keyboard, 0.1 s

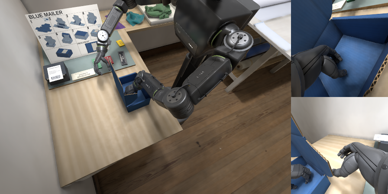R -183 687 547, 50 65 -58, -76 0 -65, 44, tips 12 11 104, 17 68 105, 3 68 105, -11 68 102, -23 70 92. L -13 799 462, 19 98 2, 98 -19 6, 29, tips 13 -18 104, 18 -58 105, 3 -60 105, -11 -62 102, -23 -63 92. Base. Camera 1597, 8 87 48, 100 -9 0

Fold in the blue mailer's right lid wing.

R> d13 f2 w3 z6 L> z11
